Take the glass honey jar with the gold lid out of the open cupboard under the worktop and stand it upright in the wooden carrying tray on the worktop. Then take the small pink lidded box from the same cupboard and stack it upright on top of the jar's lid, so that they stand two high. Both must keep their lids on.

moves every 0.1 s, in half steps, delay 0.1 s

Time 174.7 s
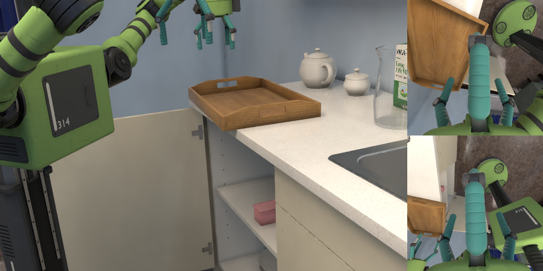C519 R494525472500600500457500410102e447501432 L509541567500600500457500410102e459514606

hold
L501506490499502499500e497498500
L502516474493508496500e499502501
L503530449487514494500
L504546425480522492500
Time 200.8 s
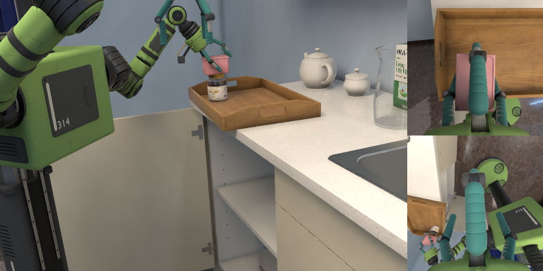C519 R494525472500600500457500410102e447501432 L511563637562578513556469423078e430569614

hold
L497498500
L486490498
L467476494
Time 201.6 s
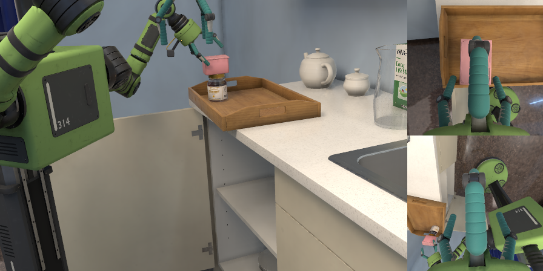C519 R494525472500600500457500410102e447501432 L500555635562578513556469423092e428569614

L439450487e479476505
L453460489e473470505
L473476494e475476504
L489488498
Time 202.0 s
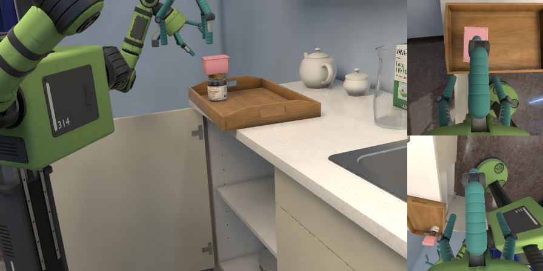C519 R494525472500600500457500410102e447501432 L489546633562578513556469423092e425565615

hold
hold
hold
hold
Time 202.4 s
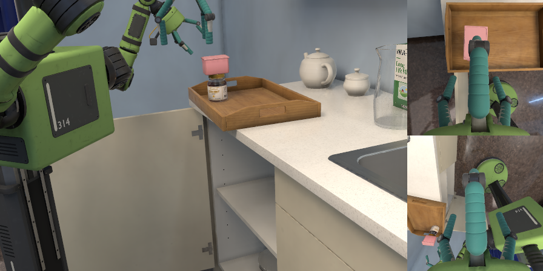C519 R494525472500600500457500410102e447501432 L489545633562578513556469423092e423563615

L499500499
hold
hold
hold
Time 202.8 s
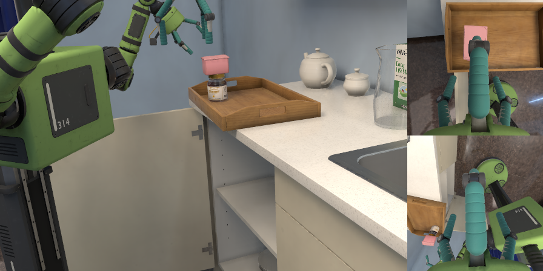C519 R494525472500600500457500410102e447501432 L489545633562578513556469423092e423563615

hold
hold
hold
hold
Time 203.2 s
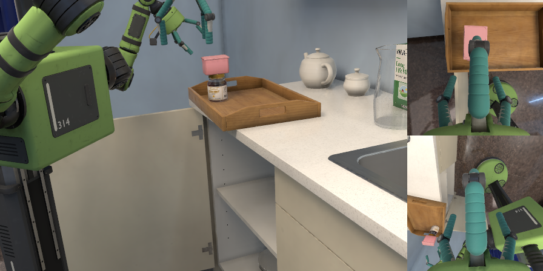C519 R494525472500600500457500410102e447501432 L489545633562578513556469423092e423563615

done
